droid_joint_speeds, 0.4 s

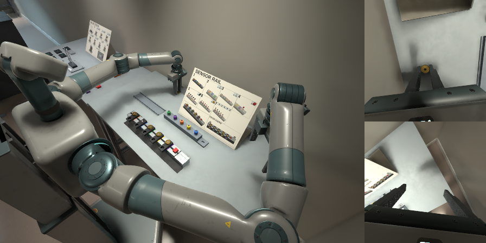R joints 103 70 -79 100 -81 112 -108, 525 -499 244, 0 0 -100, -65 -76 0, 128. L joints 85 22 -88 55 86 -87 -56, 782 215 15, 0 0 -100, -100 -2 0, 27. Torso joints 654. Base. Camera 52 -587 814, 49 51 -71, 71 -70 -1

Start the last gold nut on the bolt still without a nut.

[0.00, 0.00, 0.00, 0.00, 0.00, 0.00, 0.00, 0.00, 0.04, 0.03, 0.02, 0.07, 0.00, -0.05, 0.10, 1.00, 0.000, 0.000, 0.000, 0.000]
